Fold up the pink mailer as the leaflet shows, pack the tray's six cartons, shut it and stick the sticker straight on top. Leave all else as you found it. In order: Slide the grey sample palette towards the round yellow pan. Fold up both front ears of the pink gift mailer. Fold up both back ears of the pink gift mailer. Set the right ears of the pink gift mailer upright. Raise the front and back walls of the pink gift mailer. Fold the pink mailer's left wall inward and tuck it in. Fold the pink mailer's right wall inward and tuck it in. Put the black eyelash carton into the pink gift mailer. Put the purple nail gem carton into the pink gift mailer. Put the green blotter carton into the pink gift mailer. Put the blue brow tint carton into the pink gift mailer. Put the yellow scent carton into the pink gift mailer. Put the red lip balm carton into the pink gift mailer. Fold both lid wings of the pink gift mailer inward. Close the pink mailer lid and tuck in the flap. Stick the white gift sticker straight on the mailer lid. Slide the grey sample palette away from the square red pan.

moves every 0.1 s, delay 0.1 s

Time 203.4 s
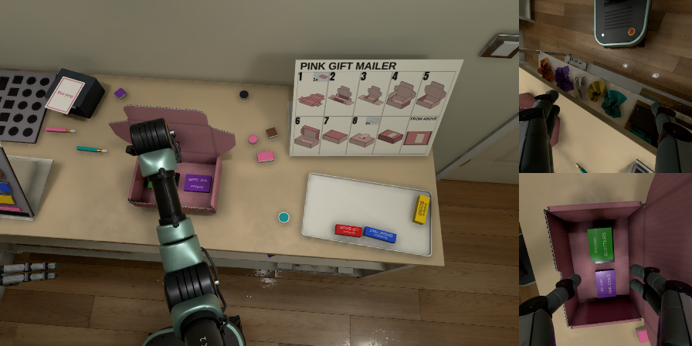C570 R445721335490599508513493599069t500456646i512543647m488543646e470687256 L360729268546588507413547486126t500575645i512426647m488426647e338700188

R564498489505502508500
R565498490503501507500
R564498490501501506500
R564498489499501505500
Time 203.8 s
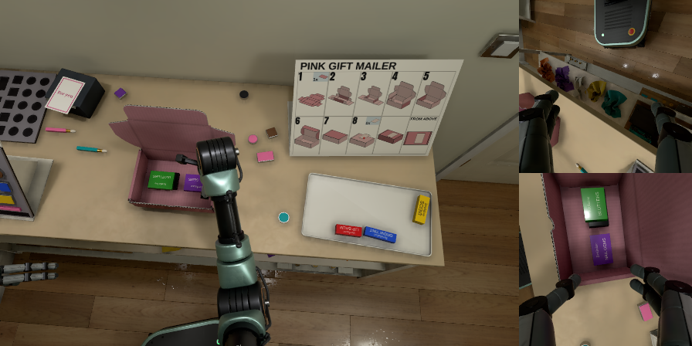C570 R472721331479596517517486598069t500456646i512543647m488543646e496697249 L360729268546588507413547486126t500575645i512426647m488426647e338700188

R565499488498500503500
R564500486497499502500
R562502484496499501500
R562502483496500500500
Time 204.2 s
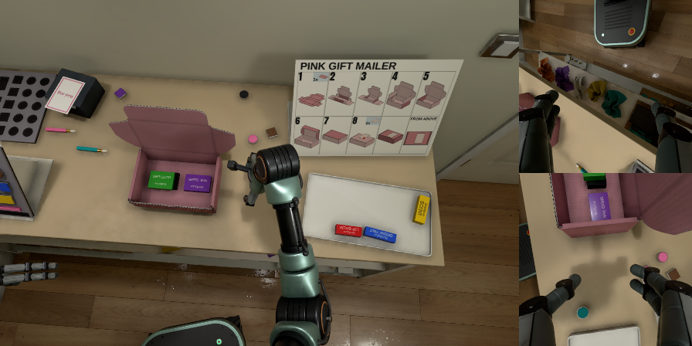C570 R499721326474595515518489598069t500456646i512543647m488543646e527693243 L360729268546588507413547486126t500575645i512426647m488426647e338700188

R563502482495500500500
R562501482495500500500
R561502482496500500500
R561503482496500500500
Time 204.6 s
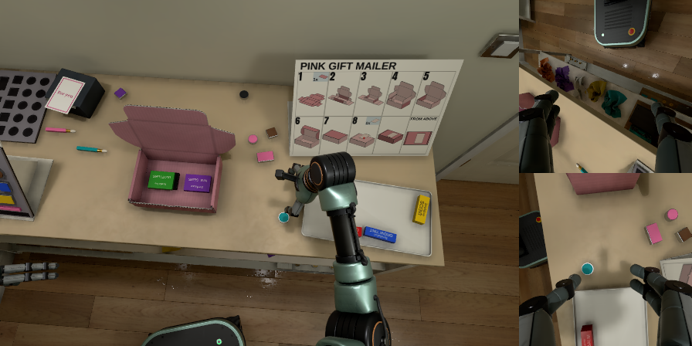C570 R526722318474596509518496598069t500456646i512543647m488543646e549680236 L360729268546589507413547486126t500575645i512426647m488426647e338700188

R562504480496501500500
R560504479498502500500
R560503477499503501500
R560503477500503502500
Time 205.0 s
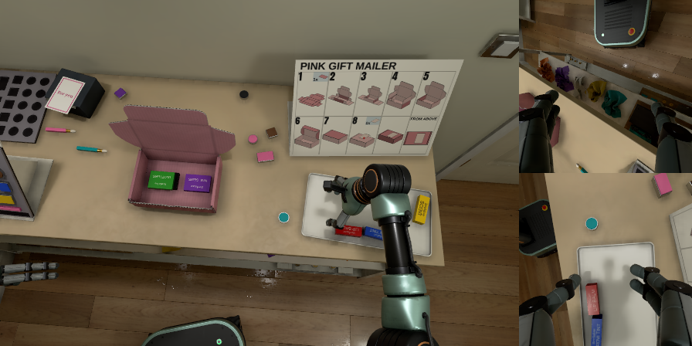C570 R552724310474596504519501598069t500456646i512543647m488543646e563665228 L360729268546589507413547486126t500575645i512426647m488426647e338700188

R562502477501504502500
R561500477501505503500
R551499479502504503500
R528499487
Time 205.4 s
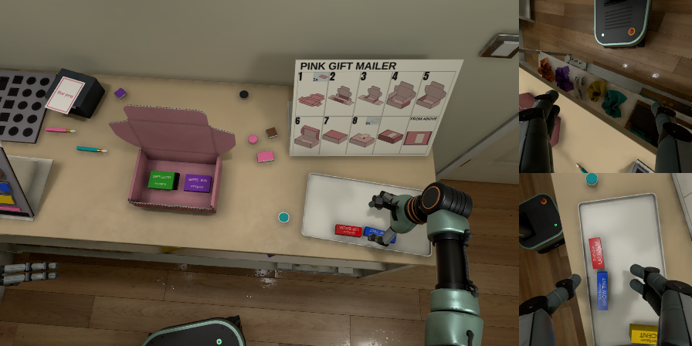C570 R579725300470595507525501597069t500456646i512543647m488543646e570651223 L360729268546589507413547486126t500575645i512426647m488426647e338700188

R508498495500501500500
hold
hold
hold
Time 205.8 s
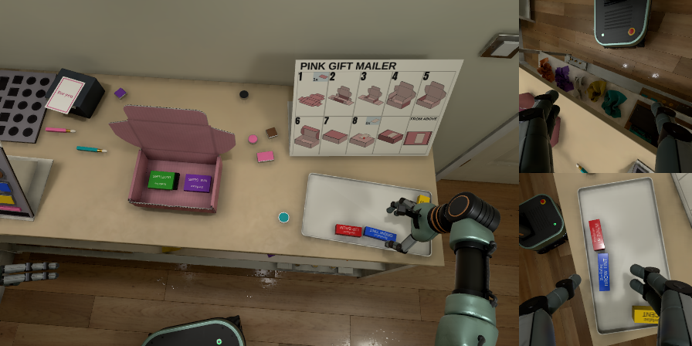C570 R586725297468595509527500596069t500456646i512543647m488543646e570650223 L360729268546589507412546486126t500575645i512426647m488426647e338700188

hold
R498499498
R497499498
hold
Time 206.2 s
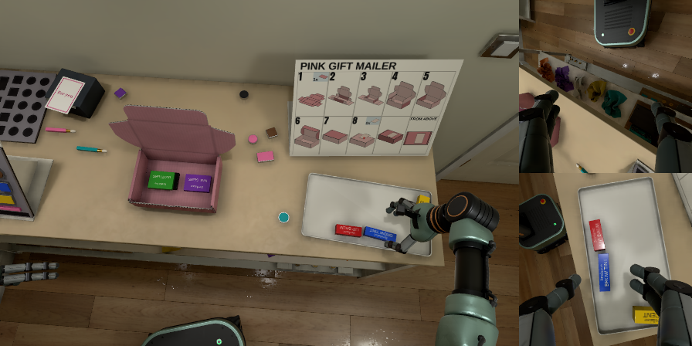C570 R586725297469595508527500596069t500456646i512543647m488543646e570649223 L360729268546589507412546486126t500575645i512426647m488426647e338700188

hold
R499498499
R499499499t500501500i500498500m500498500
R498512497t500510500i500490500m500490500
R497530495t500512500i500488500m500488500
R498537495t500512500i500488500m500488500
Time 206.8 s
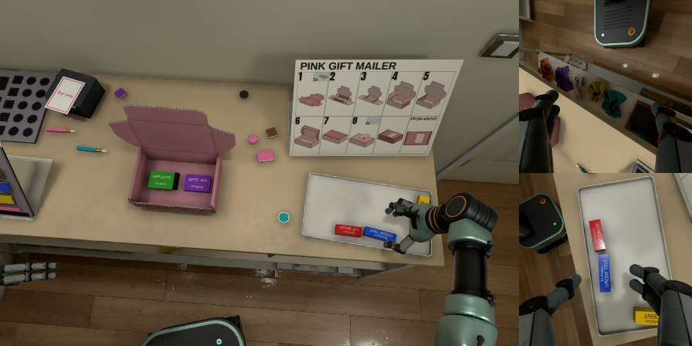C570 R586727297469595508527500596065t500458646i512540647m488540646e570651223 L360729268546589507412546486126t500575645i512426647m488426647e338700188

R498536496501500500500t500502499i500498500m500498500
R499525498t500501500i500499500m500499500
R499517499t500502500i500499500m500499500
R499509500t500507499i500495499m500495499
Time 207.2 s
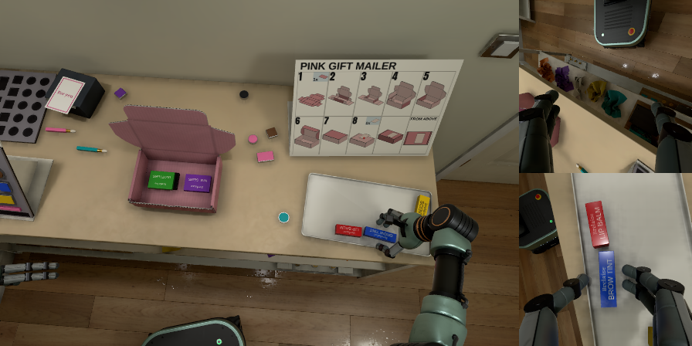C570 R585742296468594509527500596048t500467645i512532647m488532646e565663224 L360729268546589507412546486126t500575645i512426647m488426647e338700188

Rt500511498i500492499m500492499
Rt500512497i500492498m500492498
Ri500494499
Rt500496501i500502501m500502501
